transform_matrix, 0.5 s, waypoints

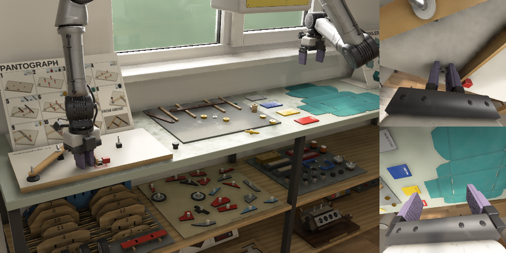R 165 -446 189, 0 0 -100, 0 -100 0, 94. L -36 647 32, 0 -1 -100, 27 -96 1, 17. Base. Camera -1130 929 600, 80 -47 -38, -50 -87 2
right matrix: 1.000 0.002 -0.003 0.165 0.002 -1.000 0.002 -0.446 -0.003 -0.002 -1.000 0.189; gripper: 0.094
left matrix: 0.964 0.267 -0.004 -0.036 0.267 -0.964 -0.007 0.647 -0.006 0.006 -1.000 0.032; gripper: 0.017
base: 0.000 0.000 0.000

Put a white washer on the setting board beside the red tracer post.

right matrix: 1.000 0.002 -0.003 0.165 0.002 -1.000 0.001 -0.447 -0.003 -0.001 -1.000 0.189
left matrix: 0.964 0.266 -0.002 -0.034 0.266 -0.964 -0.004 0.647 -0.003 0.004 -1.000 0.051; gripper: 0.000
